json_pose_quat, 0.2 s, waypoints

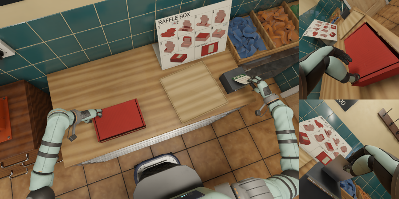R 425 -576 149, 72 4 -70, 69 3 72, 0, tips 13 37 103, 18 44 105, 3 45 105. L 504 218 132, 0 0 -100, -25 97 0, 38, tips 13 -14 104, 17 -65 105, 4 -65 105. Base. Camera 251 31 1010, 28 -10 -95, -33 -94 1
{"right": {"position": [0.425, -0.576, 0.149], "rotation": [0.269, 0.635, 0.666, 0.283], "gripper": 0.000, "thumb": [0.013, 0.037, 0.103], "index": [0.018, 0.044, 0.105], "middle": [0.003, 0.045, 0.105]}, "left": {"position": [0.504, 0.218, 0.132], "rotation": [0.002, 0.124, -0.992, 0.001], "gripper": 0.038, "thumb": [0.013, -0.014, 0.104], "index": [0.017, -0.065, 0.105], "middle": [0.004, -0.065, 0.105]}, "base": [0.000, 0.000, 0.000]}

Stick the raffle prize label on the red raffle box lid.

{"right": {"position": [0.418, -0.576, 0.173], "rotation": [0.269, 0.635, 0.666, 0.284], "thumb": [0.015, 0.055, 0.094], "index": [0.016, 0.030, 0.097], "middle": [0.004, 0.037, 0.101]}, "left": {"gripper": 0.039}}
